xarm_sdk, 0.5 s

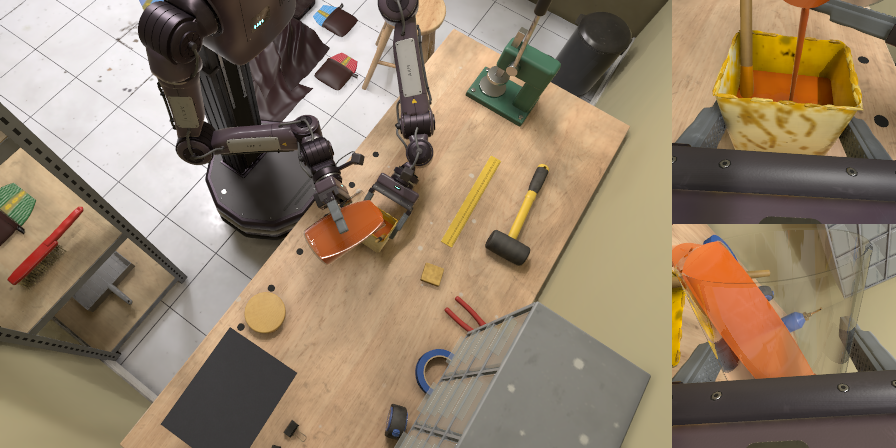R 573 -281 167, 84 -54 -6, -16 -36 92, 99. L 601 -188 56, 3 -90 -43, -100 -3 0, 91. Camera 729 -613 1157, -18 31 -93, 81 58 3
right.set_servo_cartesian([572.9, -280.9, 166.5, 94.0, -22.8, 55.7])
right.set_gripper_position(767)
left.set_servo_cartesian([601.0, -188.5, 55.9, -179.8, -64.7, -88.5])
left.set_gripper_position(700)

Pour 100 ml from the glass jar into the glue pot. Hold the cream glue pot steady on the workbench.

right.set_servo_cartesian([573.2, -278.9, 162.9, 97.7, -38.0, 54.1])
right.set_gripper_position(680)
left.set_servo_cartesian([600.7, -188.5, 55.7, -179.8, -64.7, -88.5])
left.set_gripper_position(634)
